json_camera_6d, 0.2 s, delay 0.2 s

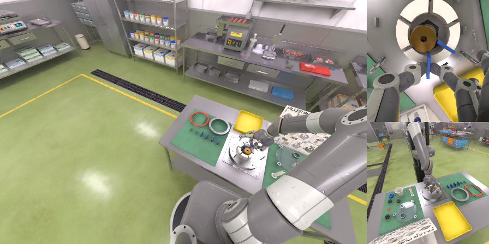R 507 167 884, -5 53 84, -49 -75 44, 1, tips 0 -12 176, 30 95 176, 0 12 178, -30 94 176. Base. Camera 911, 0 -60 -80
{"arm": {"position": [0.507, 0.167, 0.884], "rotation": [-0.869, 0.394, -0.301, -0.493, -0.749, 0.443], "gripper": 0.001, "thumb": [0.000, -0.012, 0.176], "index": [0.030, 0.095, 0.176], "middle": [0.000, 0.012, 0.178], "ring": [-0.030, 0.094, 0.176]}, "base": [0.000, 0.000, 0.000]}

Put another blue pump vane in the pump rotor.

{"arm": {"position": [0.505, 0.172, 0.887], "rotation": [-0.869, 0.394, -0.301, -0.493, -0.748, 0.444], "gripper": 0.000, "thumb": [0.000, -0.004, 0.172], "index": [0.030, 0.095, 0.176], "middle": [0.000, -0.003, 0.172], "ring": [-0.030, 0.094, 0.176]}, "base": [0.000, 0.000, 0.000]}
